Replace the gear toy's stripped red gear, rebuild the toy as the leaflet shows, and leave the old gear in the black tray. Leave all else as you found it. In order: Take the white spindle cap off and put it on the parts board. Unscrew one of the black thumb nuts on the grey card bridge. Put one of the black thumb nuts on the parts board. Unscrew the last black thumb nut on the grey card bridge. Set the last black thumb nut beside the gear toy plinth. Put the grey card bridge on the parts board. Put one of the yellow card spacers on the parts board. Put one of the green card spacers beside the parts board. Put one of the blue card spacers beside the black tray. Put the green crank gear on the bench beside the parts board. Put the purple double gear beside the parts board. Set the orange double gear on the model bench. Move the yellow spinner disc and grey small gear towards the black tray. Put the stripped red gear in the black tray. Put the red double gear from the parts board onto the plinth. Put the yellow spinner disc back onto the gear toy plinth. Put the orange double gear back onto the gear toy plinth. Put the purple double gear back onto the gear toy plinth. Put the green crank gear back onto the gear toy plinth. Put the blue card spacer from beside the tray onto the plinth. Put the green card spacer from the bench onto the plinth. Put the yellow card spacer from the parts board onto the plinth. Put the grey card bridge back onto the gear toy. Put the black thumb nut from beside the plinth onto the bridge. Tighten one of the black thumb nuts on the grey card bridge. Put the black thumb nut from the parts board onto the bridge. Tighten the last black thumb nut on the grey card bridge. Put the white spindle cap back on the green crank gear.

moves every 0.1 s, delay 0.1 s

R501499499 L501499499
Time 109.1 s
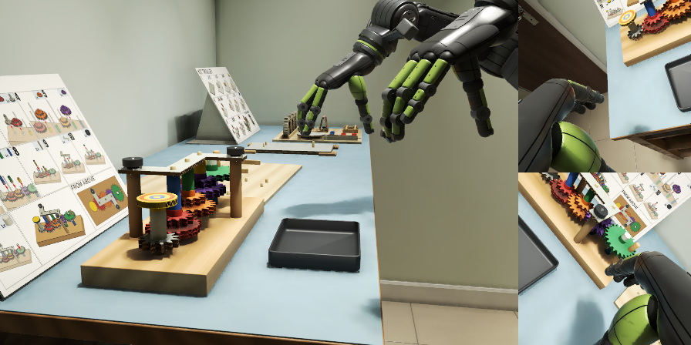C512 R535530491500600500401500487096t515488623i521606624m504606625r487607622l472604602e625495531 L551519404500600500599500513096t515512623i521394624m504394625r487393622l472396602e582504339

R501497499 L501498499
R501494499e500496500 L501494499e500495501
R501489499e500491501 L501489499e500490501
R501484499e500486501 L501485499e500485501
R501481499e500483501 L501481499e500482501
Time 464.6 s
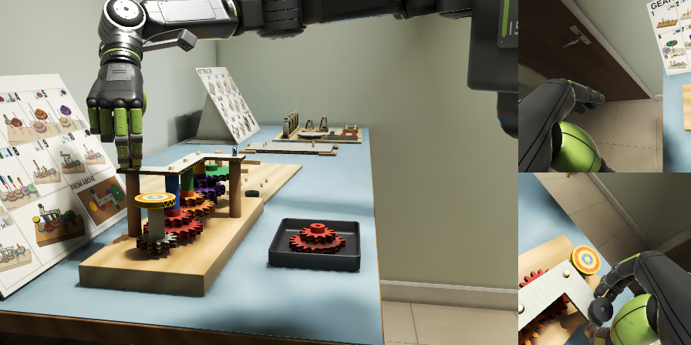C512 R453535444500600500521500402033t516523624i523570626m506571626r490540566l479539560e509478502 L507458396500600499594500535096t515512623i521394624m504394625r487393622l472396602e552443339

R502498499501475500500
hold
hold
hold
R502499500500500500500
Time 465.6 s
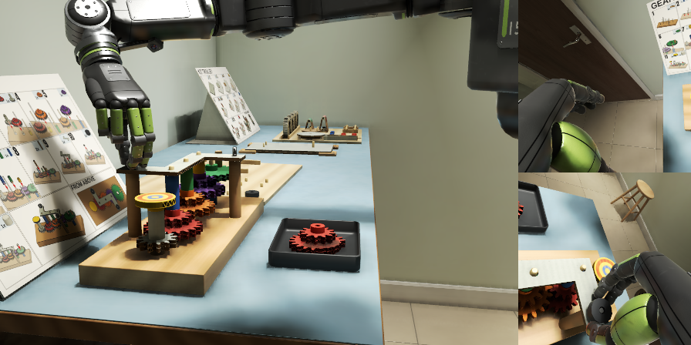C512 R453535444500600500557500418026t515525625i523566625m506566626r490540566l479539560e505479487 L507459396500600499594500535096t515512623i521394624m504394625r487393622l472396602e552443339

R502499500500516501500t501510498i500497499m500496498r500500498l500501498
R503499500500534500500t502516496i499494498m500493497r500500497l501500497e512499543
R503499501500545500500t502517495i499493498m500493497r500500497l501501497
R503499501499550500500t503517495i499492498m499491497r500500497l501501497
R503498500499548500500r500500497e520489539
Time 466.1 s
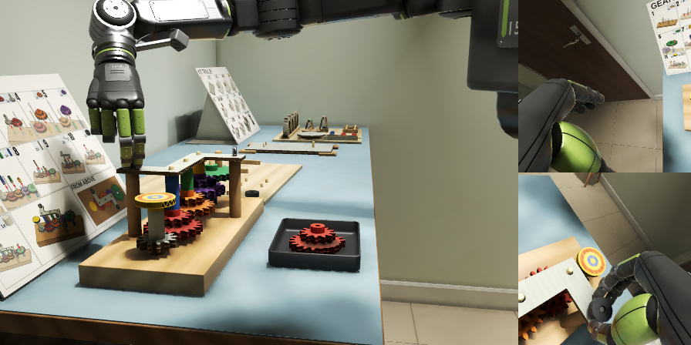C512 R453535444500600501516501401022t514528624i523565625m506565625r490540563l479539557e510478504 L507459396500600499594500535096t515512623i521394624m504394625r487393622l472396602e552443339

R503498499500542500500i499491498r500500497l500500498
R503499499500537500500t504515496r500500497l500500498
R503499499500535501500
R503498499500534500500r500501497l500501498
R503498499500533500500e499488501
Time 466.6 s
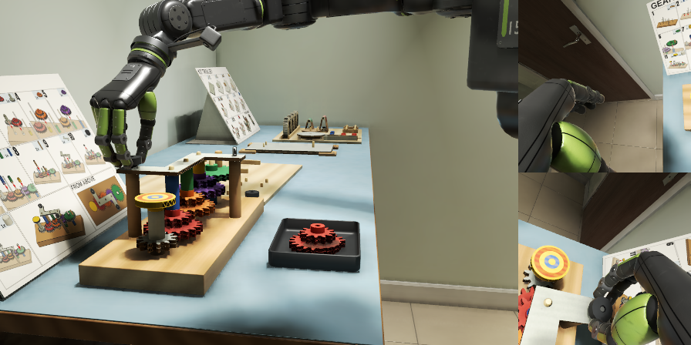C512 R453535444500600500441500419022t514529624i524565625m506565625r490540559l479540553e518472518 L507459396500600499594500535096t515512623i521394624m504394625r487393622l472396602e552443339

R503499499500534500500
R503499499500537500500r499501499l500501499
R502498499501540500500e490499485
R502498498501543500500
R502498498501549500500r500501499e482499469
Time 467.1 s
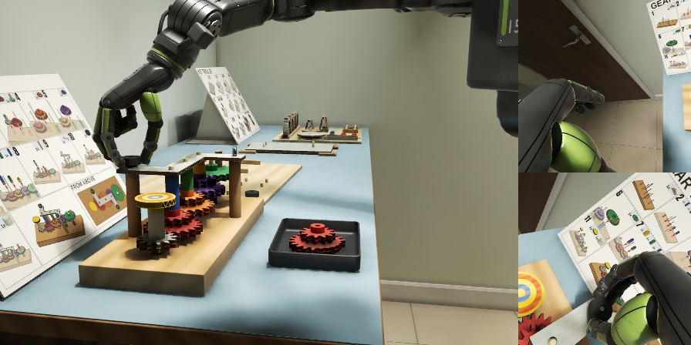C512 R452535444500600500404500473021t514529624i524565625m506566625r490542557l478542551e516469516 L507459396500600499594500535096t515512623i521394624m504394625r487393622l472396602e551443339

R502499498501553500500
R502499498501554500500e479503455
R502498498501553500500
R502498499501553500500e485507451
R501498499501554500500
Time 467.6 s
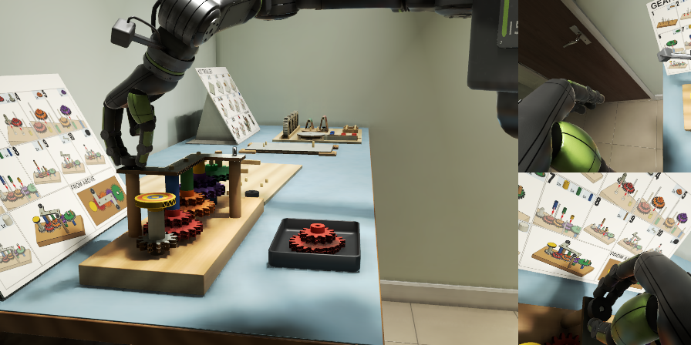C512 R453535444500600499423500564021t515529624i524565625m506565625r490543556l478542551e507470496 L508458396500600499594500535096t515512623i521394624m504394625r487393622l472396602e552443339

R501498499501554500500e492510451
R502499499501553499500e496503453
R501499500501552499500e498499451
R501499500501543500500
R501499499500523501500
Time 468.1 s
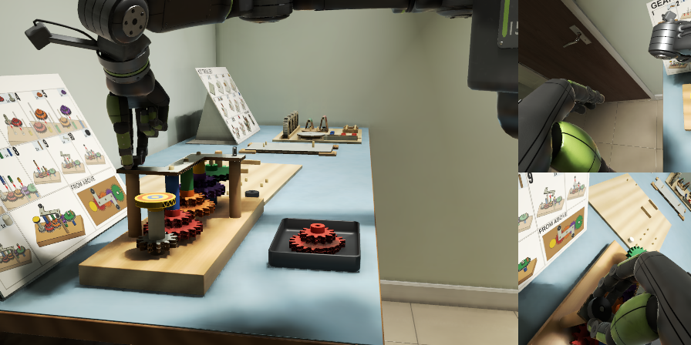C512 R453535445501600500513500599021t515528624i524565625m505565625r490543556l478542551e503472471 L508459396500600499594500535096t515512623i521394624m504394625r487393622l472396602e552443339

hold
R502499500500500500500
hold
Rt501509497i499495498m500495498
R502498500500498500500t500502500i500499500m500499500e499496497
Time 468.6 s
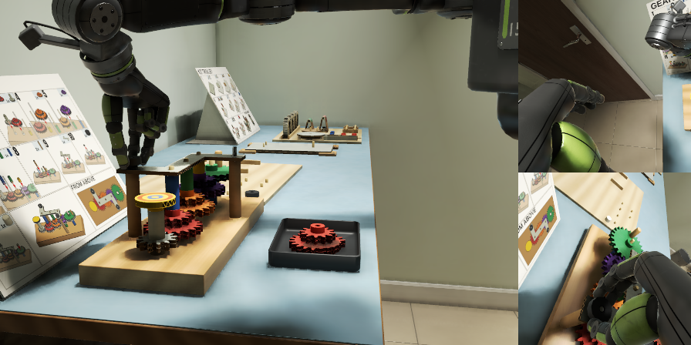C512 R453535445500600500533500595021t515528624i524565625m505565625r490543556l478542551e503474467 L508458396500600499594500535096t515512623i521394624m504394625r487393622l472396602e552443340

R502498500500496500500t500498500i500502500m500502500
R502499499500496500500t500497500i500504500m500504500
R502499499500488500500t500496500i500505500m500505500
R501498499500469500500
R501498500500454500500i500501500r500500503l500498502
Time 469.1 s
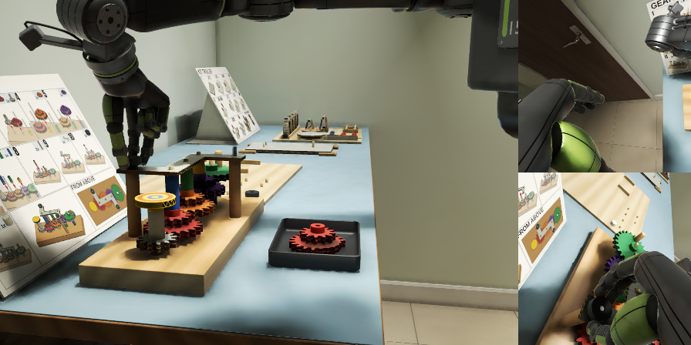C512 R453535444500600500516500599031t515524624i524570625m505570625r490543556l478542551e503471472 L507459396500600499594500535096t515512623i521394624m504394625r487393622l472396602e551443339

R502498500500448500500r500499504l500499503e503487539
R502498500500447500500m501500500r500497504l501498506
R502498500500447500500r500498505e508488541
R503498499499448500500r500499505l500500503
R503499499499448500500r500501503l500500502
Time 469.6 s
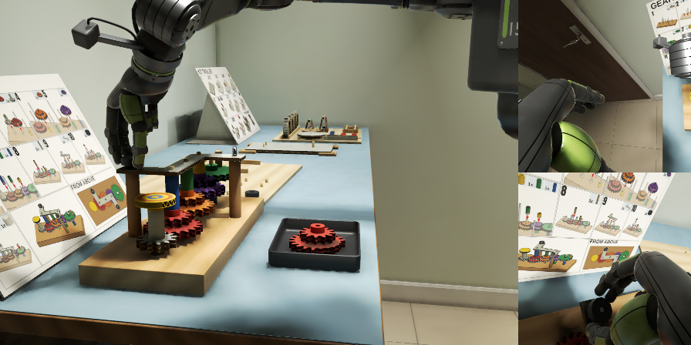C512 R452535445500600501433499574033t515523624i524570625m506571626r490540562l479539557e505465491 L508458396500600499594500535096t515512623i521394624m504394625r487393622l472396602e551443339

R503499500500447500500r500500502e517499543
R502498500500447500500r500500502
R502498500499450500500l500500501e517501532
R501499500499457500500e514497523
R500498500499463500500
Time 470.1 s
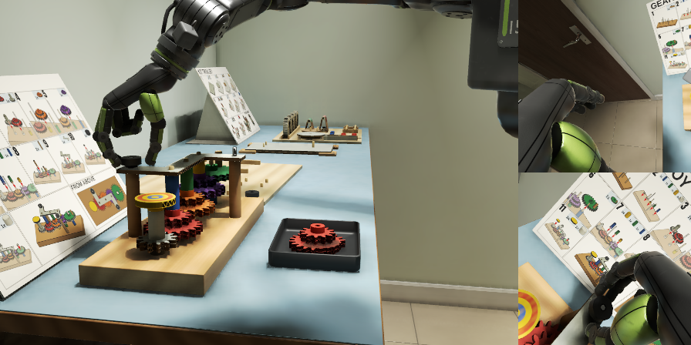C512 R453535444500600501401501484033t515523624i524570625m506571626r490540566l478539559e514464513 L508458396500600499594500535096t515512623i521394624m504394625r487393622l472396602e551443339

R501498500499466500500e505497507
R500498500499468500500
R500498501500470500500
R500498501500470501500
R501498500500468501500e497524497 Le499501501
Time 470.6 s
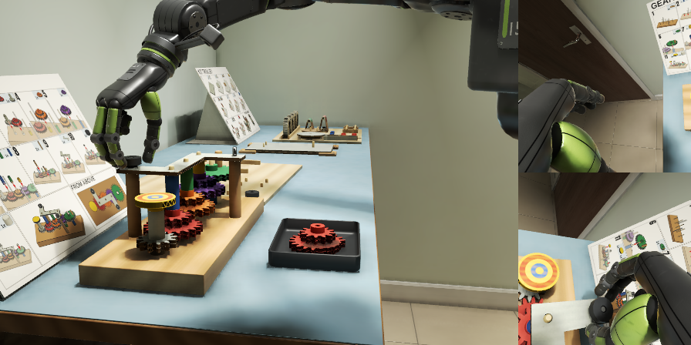C512 R453534444500600500430501428033t515523624i524570625m506571626r490540566l478539559e517464517 L508458396500600499594500535096t515512623i521394624m504394625r487393622l472396602e552443339

R501499500500465500500e494531491 Le499501501
R501499500500462500500e489530482
R501499499500457500500
R502499499500452500500
R502499499500452500500i500501500
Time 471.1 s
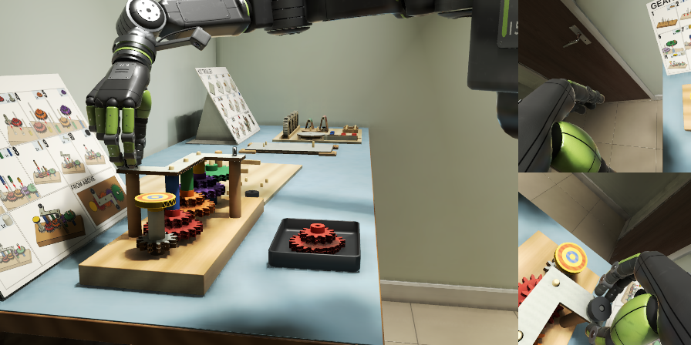C512 R453534444500600500492500400033t515523624i524570625m506571626r490540566l478539559e513477510 L507459396500600499594500535096t515512623i521394624m504394625r487393622l472396602e551443339

R501500499500454500500
R502499499501464500500
R502497499501481501500
hold
hold
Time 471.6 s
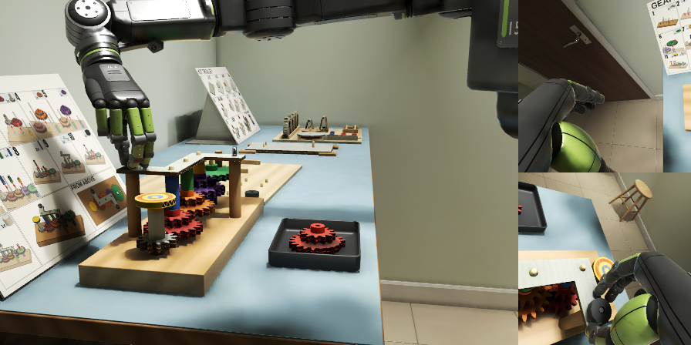C512 R453535444500600499558499419033t515523624i524571625m506571626r490540566l478539559e505479487 L507459396500600500594500535096t515512623i521394624m504394625r487393622l472396602e551443339

hold
R502499499
Rt500505500i500495500m500494500
R502499498500502500500
R502498499500504500500t500505500i500495500m500495500
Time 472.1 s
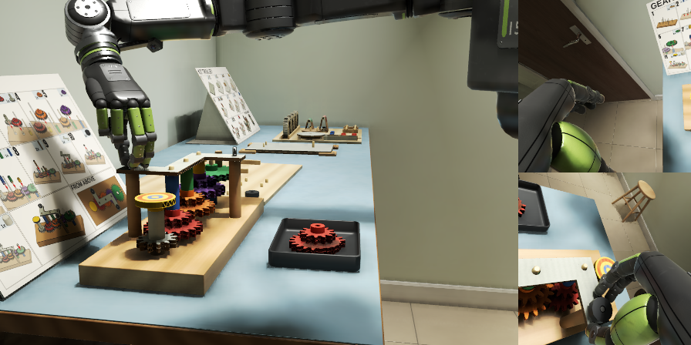C512 R453535444500600500558500419028t515525625i524569625m506567626r490540566l478539559e505479487 L507459396500600499594500535096t515512623i521394624m504394625r487393622l472396602e551443339

R502498500500505500500t500503499i499499500m500498499
R502499500500506500500t501508498i499498499m500496498r500500498l501500499
R503499500500521500500t501514496i499495498m500493497r500500497l501500497e506498527
R503499499500538500500t502515496i499494498m499492497r500500497
R503498500500547500500t502516495i499494498r500500497l501500497
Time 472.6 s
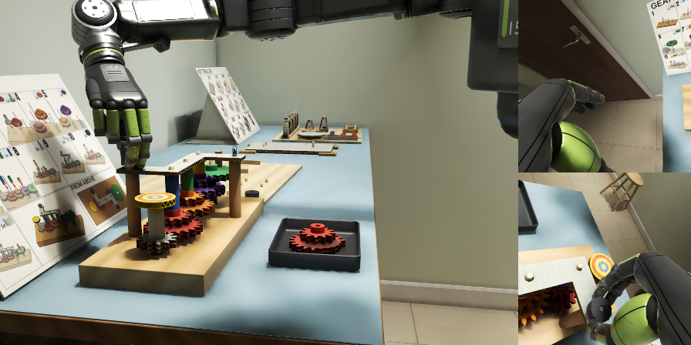C512 R453535444500600500536500407023t514528624i524566625m507565625r490540564l479540557e509478500 L507458396500600500594500535096t515512623i521394624m504394625r487393622l472396602e551443339

R503498499500550501500t503515496r500500497e520492545
R503498499500547501500r500500497l500500498
R503498499499540500500m500492497r500500497l500500498e513486523
R503498498499536500500l500500498
R503498498500535500500r500501497l500501498
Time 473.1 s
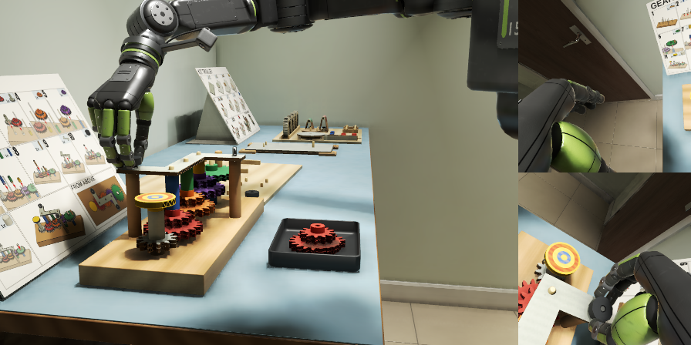C512 R453535444500600500454500411022t514529624i523566624m506566625r490540560l479540554e517472517 L508458396500600499594500535096t515512623i521394624m504394625r487393622l472396602e552443339

R503498498500534500500
R503498498500533500500e499489498
R502498498500534501500r500501499l500501499
R502498498501537501500
R502498498500540500500
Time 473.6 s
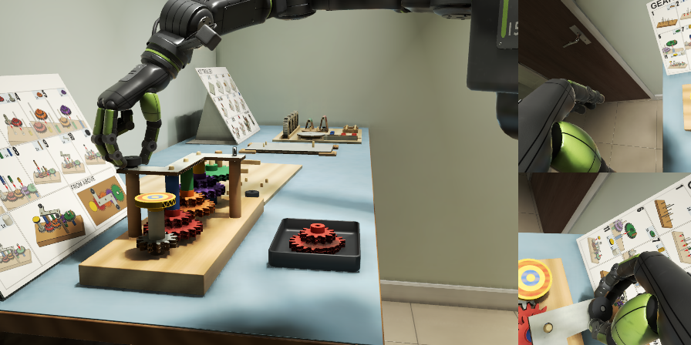C512 R453535444500600500413500450022t514529624i523566624m506566625r490541557l478541552e518468517 L507459396500600499594500535096t515512623i521394624m504394625r487393622l472396602e551443339

R501498498500545500500i499493499r499501499
R501498498501550500500e481499466
R501498498501553501500
R501498498501554501500
R501498498501554500500e483505452
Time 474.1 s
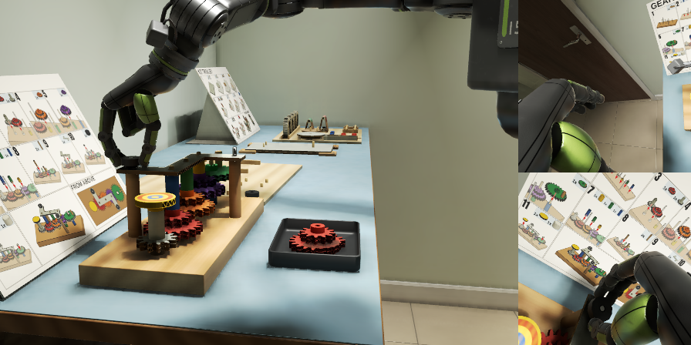C512 R452535444500600499406500535022t514529624i523566625m506566625r490542556l478542551e510468504 L508458396500600499594500535096t515512623i521394624m504394625r487393622l472396602e551443339

R501498498501554500500
R501498498501554500500
R501498498501553499500e494509452
R501498499501552499500e497501452
R501498499501551500500
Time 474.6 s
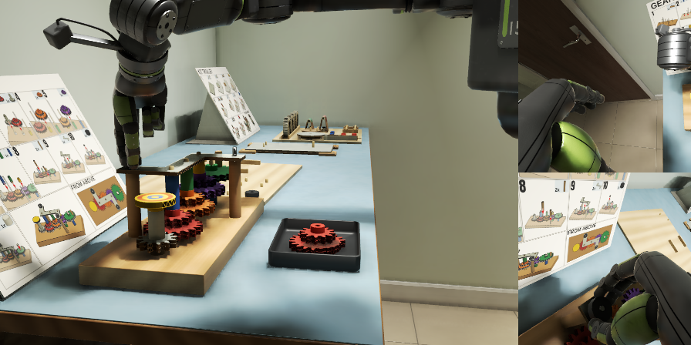C512 R453535444500600500480500598022t514529624i523566625m506566625r490542556l478542551e503473479 L508459396500600499594500535096t515512623i521394624m504394625r487393622l472396602e551443339

R501498499500538501500
R502498499500517500500
R502498499500504500500
hold
Rt503513496r500501499
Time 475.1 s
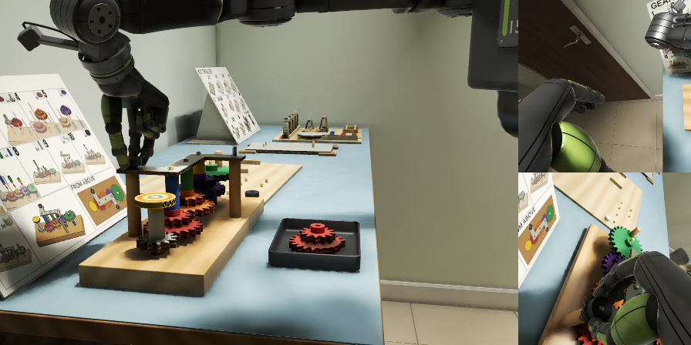C512 R453535444500600500534500594022t514529624i523566625m506566625r490542556l478542551e503475466 L508459396500600499594500535096t515512623i521394624m504394625r487393622l472396602e551443339

R502498499500499500500t501506499i500497499m500496499r500501500
R502498499500497500500t500499500i500501500m500501500r500499500
R502498499500496500500t500498500i500502500m500502500r500499500
R502498500500496500500t500496500i500504500m500504500
R502499500500483500500
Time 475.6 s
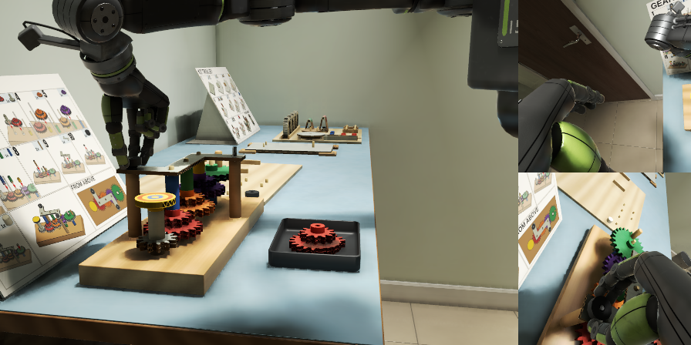C512 R453535444501600500529500596026t515527624i524569625m506568626r490542556l478542551e503474467 L507459396500600499594500535096t515512623i521394624m504394625r487393622l472396602e551443339

R501499500500463501500i500501500e499491528
R502498500500451501500t500498500r500499504l500498504
R503498500500448500500l500499503e503487540
R503498500500447500500r500499507l501498504
R502499499500447500500l501498503
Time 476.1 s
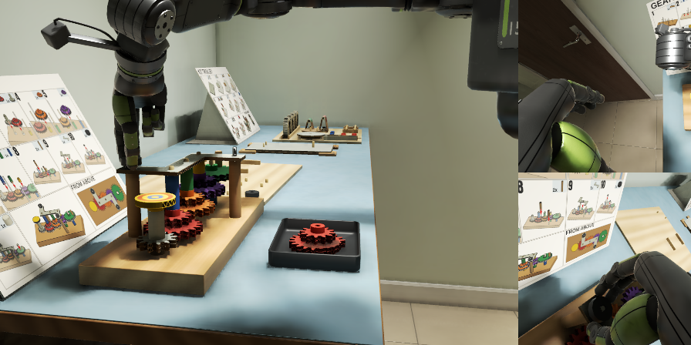C512 R453535444500600500463500593032t515524624i524570625m506571626r490541559l478540554e503469483 L508458396500600499594500535096t515512623i521394624m504394625r487393622l472396602e551443339

R502499499500447500500r500500504l501499503e512491542
R502498499500448500500r500500502
R503498500500448500500r500500502l500500502
R502499500499447500500
R501499500499451500500l500500501e517498530
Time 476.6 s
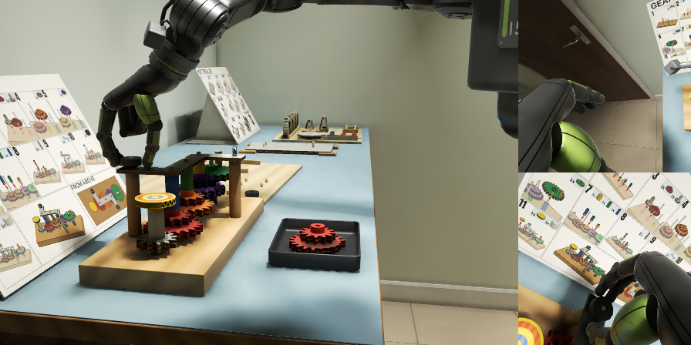C512 R453535444500600501402500518032t515523624i524570625m506571626r490540565l479539558e511466507 L508458396500600499594500535096t515512623i521394624m504394625r487393622l472396602e551443339

R501499500499459500500
R500498500500463500500e508496512
R500498500500466500500
R500498499499468500500
R501499500499470500500
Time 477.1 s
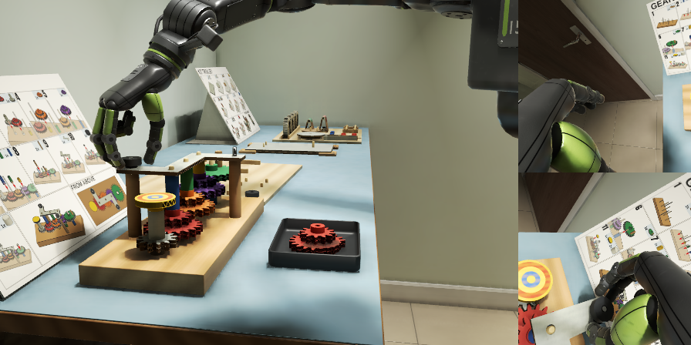C512 R453535443500600501422501438032t515523624i524570625m506571626r490540566l479539559e517465517 L508458396500600499594500535096t515512623i521394624m504394625r487393622l472396602e551443339

R500498501500469500500
R501498501500467500500e495523493 Le500500501
R501498499500465500500e493529488
R502499500500462500500e489528480
R502499499500456500500
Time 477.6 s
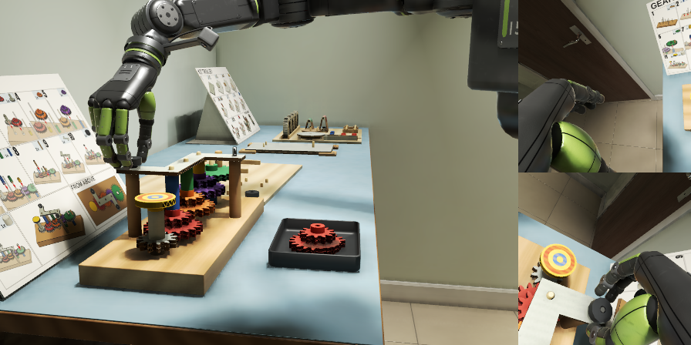C512 R453535444500600500473501404032t515523624i524570625m506571626r490540566l479539559e514476512 L508459396500600499594500535096t515512623i521394624m504394625r487393622l472396602e552443339

R501499500500452500500
R501498499500452501500
R501498499500454501500
R502498499501469500500
R502497499501488500500
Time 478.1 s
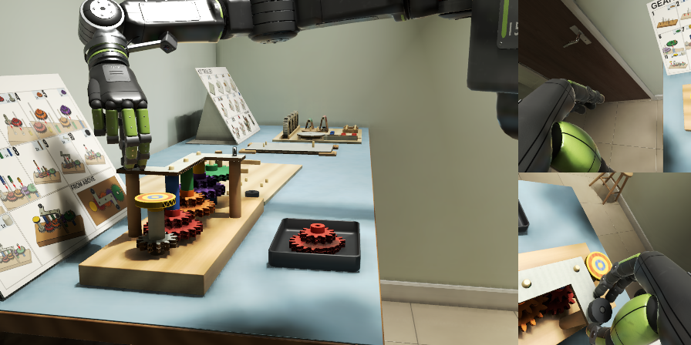C512 R453535444500600499549499413032t515523624i524570625m506571626r490540566l479539559e506480492 L507459396500600499594500535096t515512623i521394624m504394625r487393622l472396602e552443339

R502498501
hold
hold
hold
R502499499501501500500t500504500i500495500m501494500
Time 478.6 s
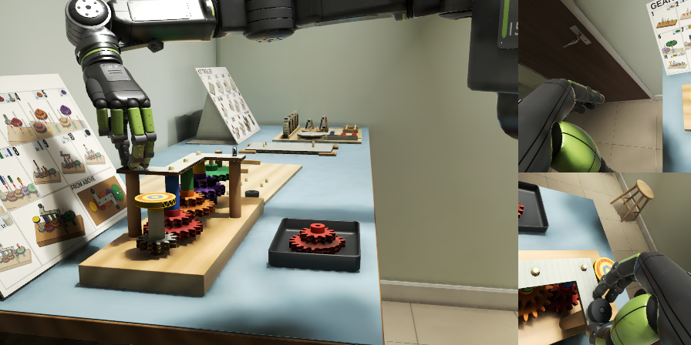C512 R453535444500600499558499418032t515523624i524570625m506571626r490540566l479539559e505479487 L508458396500600499594500535096t515512623i521394624m504394625r487393622l472396602e552443339

R502499499500503500500
R502499500500504500500i500495500m500495500
R502499500500507501500i500500499m500499499
R502499500500521501500t501508498i499498499m499497498r500500498l500501499e508499529
R503499500500537500500t502514496i499495498m500494497r500500497l501500497
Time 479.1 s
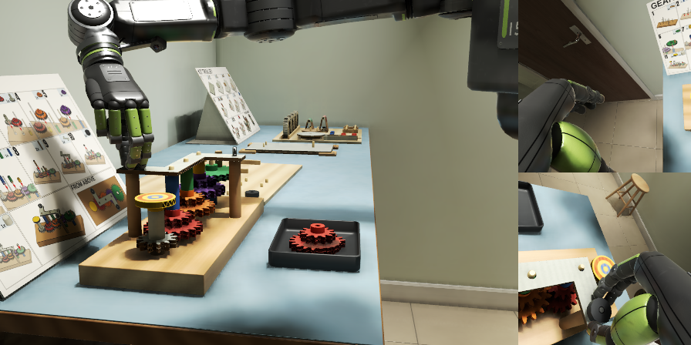C512 R453535443500600500548500412025t514525624i524566625m506566625r490540566l478539559e507479494 L508459396500600499594500535096t515512623i521394624m504394625r487393622l472396602e551443339

R503499500500546500500t502515496i499493498m500493497r500500497l501501497
R503498499500550500500t503515496i499492498m500492497r500500497e522493546
R504498499499547500500r500500497l501501498e517485535
R503499499499541501500r500500497l500500498
R503499499500537500500r500500497l500500498
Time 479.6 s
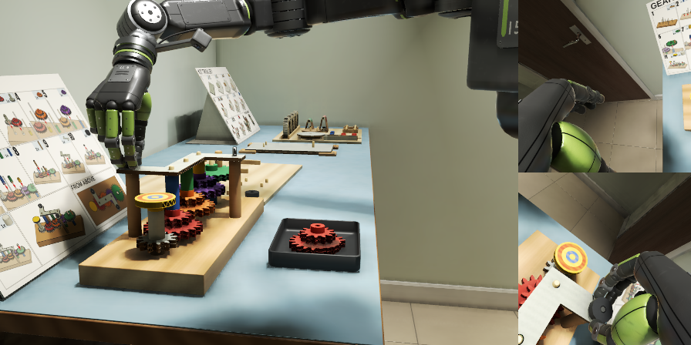C512 R453535444500600500467500406022t513528623i523565625m506565625r490540561l479540555e516474516 L507459396500600499594500535096t515512623i521394624m504394625r487393622l472396602e552443339

R503499499500535500500
R503499499500534500500r500501497l500501498
R503499499500533500500e498490499
R503499499500535500500
R503499499501538500500r500501499l500501499
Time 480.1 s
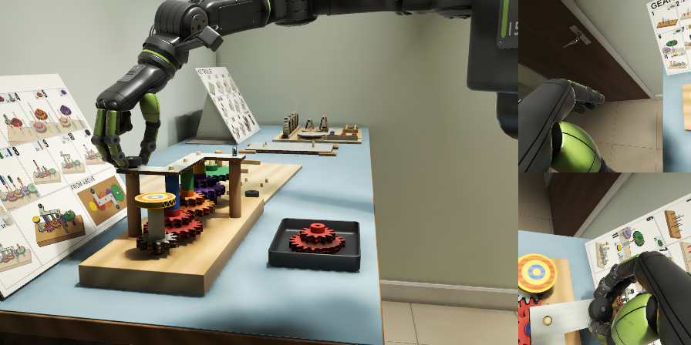C512 R453535444500600500420500440022t513528623i523565625m506566625r490541557l478541552e518470518 L507458396500600499594500535096t515512623i521394624m504394625r487393622l472396602e552443339

R503499499501541500500
R503498498501546500500
R502498498501550500500t504513497m499491497r499501499e480499465
R502498498501553501500
R502498498501554501500
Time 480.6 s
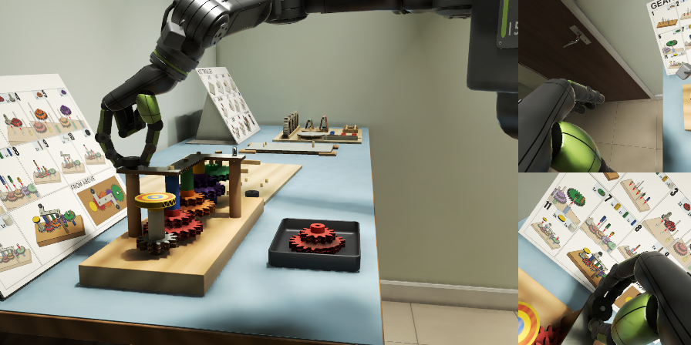C512 R452535444501600500401501517022t514529623i524565625m506566625r490542556l478542551e512470508 L507459396500600499594500535096t515512623i521394624m504394625r487393622l472396602e552443339

R501498498501554500500e484506453
R501498499501553499500
R501498499501553500500
R502498499501554500500e493503451
R502499499501554500500e497494451
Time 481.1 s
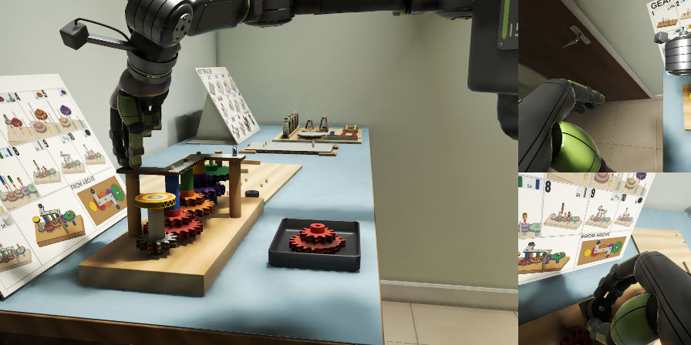C512 R453535445500600500471500596022t515528624i523565625m506565625r490542556l478542551e503474479 L508458396500600499594500535096t515512623i521394624m504394625r487393622l472396602e552443339

R501498499500552500500
R501498499500535500500t501514496r500501500
R502499500500513500500
R502498500500502500500
hold
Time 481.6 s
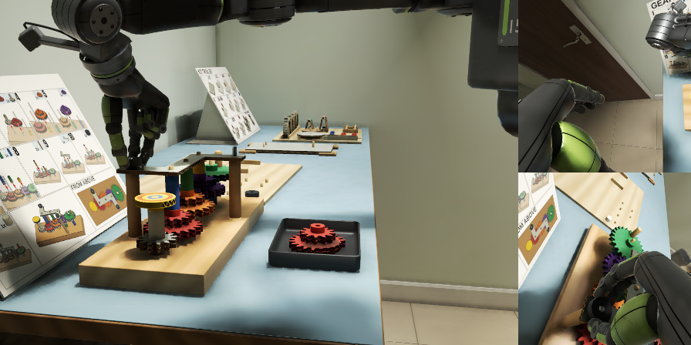C512 R453535445500600500533500594022t515528624i523565625m506565625r490543556l478542551e503475467 L507459396500600499594500535096t515512623i521394624m504394625r487393622l472396602e551443339

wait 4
R502498500
hold
hold
R502498500500498500500t500508498i499495499m500496499
R502497500500497500500t500501500i500499500m500499500
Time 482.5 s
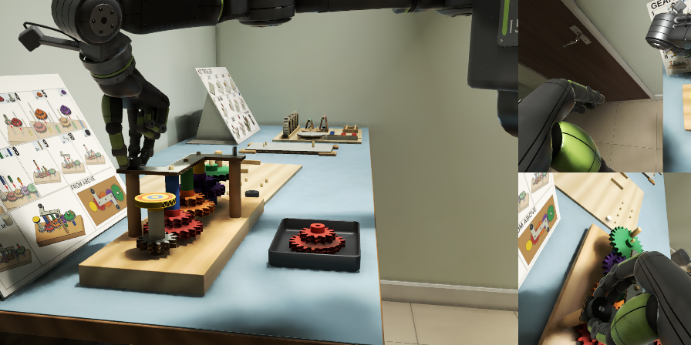C512 R453535445500600500532500595022t515528624i523565625m506565625r490543556l478542551e503475467 L507459396500600499594500535096t515512623i521394624m504394625r487393622l472396602e551443339

R502497499500496500500t500498500i500502500m500502500
R502498499500493500500t500497500i500504500m500504500
R502498499500475501500t500497500e498492516
R502499500500456501500m500503500
R503498501500447500500r500499502l500499501
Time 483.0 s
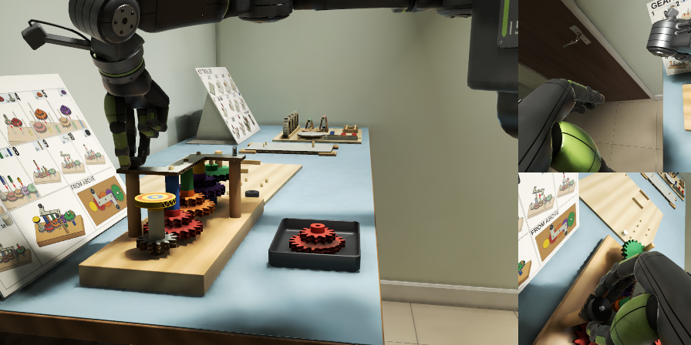C512 R453535445500600500493500600030t515524624i523569625m506569625r490543556l478542551e503471476 L507459396500600499594500535096t515512623i521394624m504394625r487393622l472396602e551443339

R502498500500444500500t500499500r500498504l500498504e505486541
R502499499500444500500i500501500r500499503l500499503
R503498499500444500500m501501500r500499506l501499506
R503499499500444500500l501499504e515494545
R502499499500444500500r500499505l501499504
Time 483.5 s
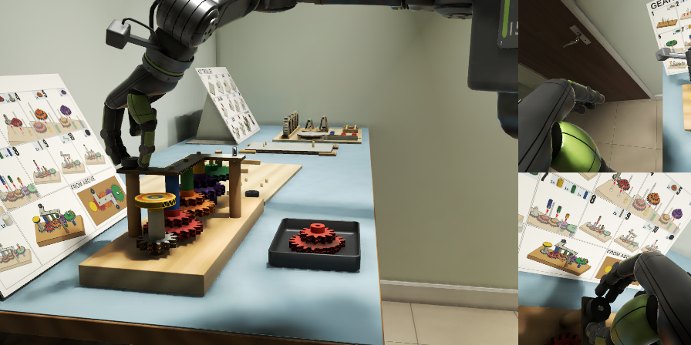C512 R453535444500600501414500551032t515523624i523570625m506571625r490541562l478539557e507466496 L508459396500600499594500535096t515512623i521394624m504394625r487393622l472396602e551443339

R502498500500445500500r500500502
R502498500499446500500e519498534
R501498500499454500500r500500501
R500498500499463500500e508497512
R500499500499468500500
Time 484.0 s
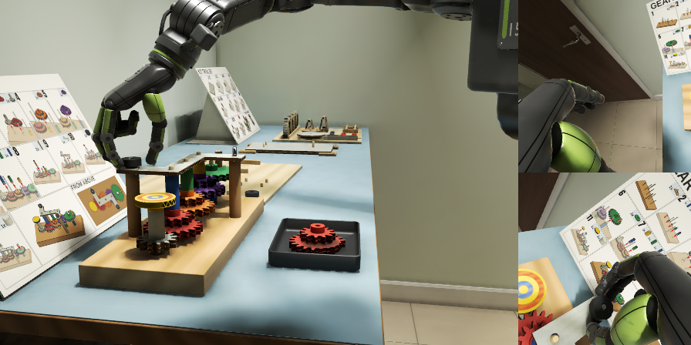C512 R453535444500600501409500459033t515523624i523571625m507571625r490540566l479539560e516465515 L508458396500600499594500535096t515512623i521394624m504394625r487393622l472396602e552443339

R500499500499469500500
R500498500500469500500
R501498500500470501500
R501498499500469501500e496522495 Le499501501
R501498499500465500500e494532489
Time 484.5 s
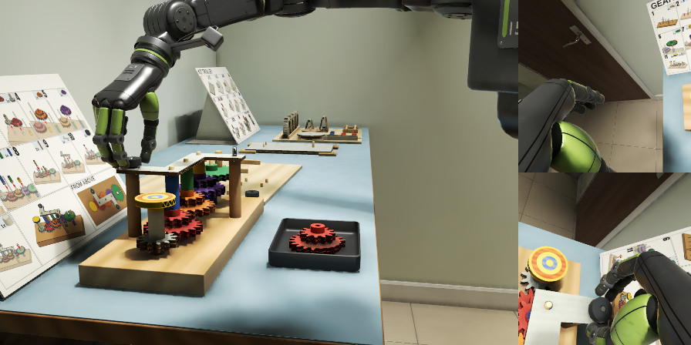C512 R453535444499600500452500412033t515523624i523571625m507571625r490540566l479539560e517470516 L508458396500600499594500535096t515512623i521394624m504394625r487393622l472396602e551443339

R502499500500460500500e488533479
R502500500500456500500
R501499500500452500500
R501497499500450500500
R502498499500466500500
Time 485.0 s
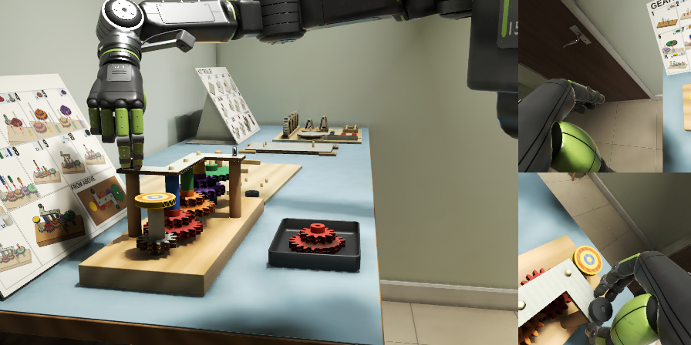C512 R453535444500600499534499406033t515523624i523571625m507571625r490540566l479539560e508480498 L507458396500600499594500535096t515512623i521394624m504394625r487393622l472396602e551443339

R502497499501487500500
R502497501501497501500
R502498501
hold
hold
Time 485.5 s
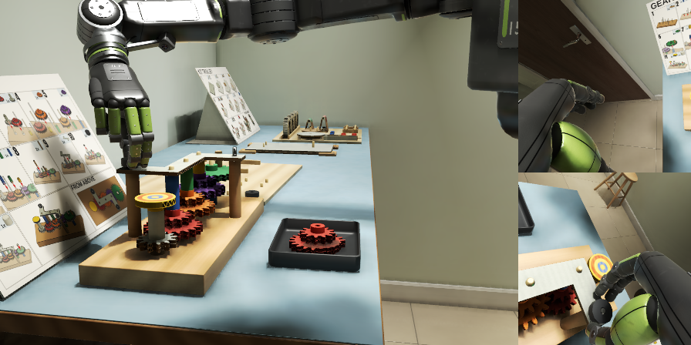C512 R454535444500600499545499411033t515523624i523571625m507571625r490540566l479539560e507480494 L508458397500600499594500535096t515512623i521394624m504394625r487393622l472396602e551443339

hold
R501499499
R501499499
R501499499
hold
